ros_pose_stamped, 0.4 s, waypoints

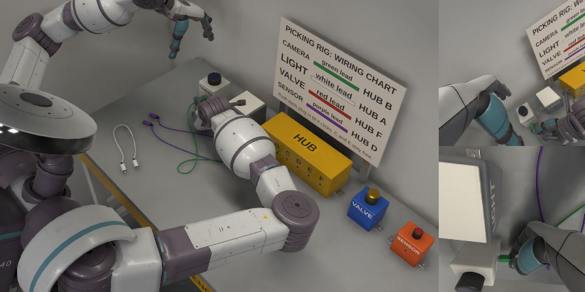R 745 251 48, 41 90 -12, -21 -3 -98, 0, tips 17 55 152, 24 75 156, 8 55 79. L 721 242 307, 0 0 -100, -100 0 0, 119, tips 22 14 152, 30 -130 154, 6 -130 154. Base. Camera -36 -740 1209, 45 50 -74, 75 -67 0
right_pose: {position: {x: 0.7451, y: 0.2507, z: 0.0483}, orientation: {x: -0.712, y: 0.225, z: -0.082, w: 0.660}}
right_gripper: {position: 0.0000}
right_thumb: {thumb_x: 0.0168, thumb_y: 0.0552, thumb_z: 0.1516}
right_index: {index_x: 0.0236, index_y: 0.0747, index_z: 0.1560}
right_middle: {middle_x: 0.0084, middle_y: 0.0554, middle_z: 0.0793}
left_pose: {position: {x: 0.7211, y: 0.2416, z: 0.3066}, orientation: {x: -0.707, y: 0.707, z: -0.001, w: 0.001}}
left_gripper: {position: 0.1190}
left_thumb: {thumb_x: 0.0215, thumb_y: 0.0136, thumb_z: 0.1519}
left_index: {index_x: 0.0299, index_y: -0.1296, index_z: 0.1536}
left_middle: {middle_x: 0.0058, middle_y: -0.1301, middle_z: 0.1545}
base: {forward: 0.0000, left: 0.0000, turn_left: 0.000}

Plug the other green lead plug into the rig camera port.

right_pose: {position: {x: 0.7472, y: 0.2507, z: 0.0462}, orientation: {x: -0.713, y: 0.225, z: -0.080, w: 0.659}}
right_gripper: {position: 0.0006}
right_thumb: {thumb_x: 0.0250, thumb_y: 0.0817, thumb_z: 0.1394}
right_index: {index_x: 0.0301, index_y: 0.0407, index_z: 0.1417}
right_middle: {middle_x: 0.0084, middle_y: 0.0556, middle_z: 0.0790}
left_pose: {position: {x: 0.7233, y: 0.2416, z: 0.3050}, orientation: {x: -0.707, y: 0.707, z: 0.000, w: 0.000}}
